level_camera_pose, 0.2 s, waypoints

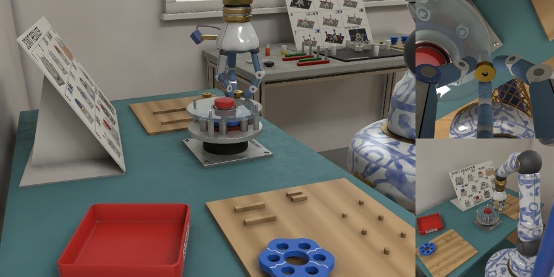R 56 249 936, -1 100 0, 75 0 66, 24, tips 0 -19 147, 18 9 147, -18 11 146. Base. Camera 361, -1 36 93, 100 3 0
R514562484499600500575500566024t500500500i500500500m500500500 B500500500

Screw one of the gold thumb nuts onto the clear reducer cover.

R514563484499600500558500581027t500499499i501502499m498501499
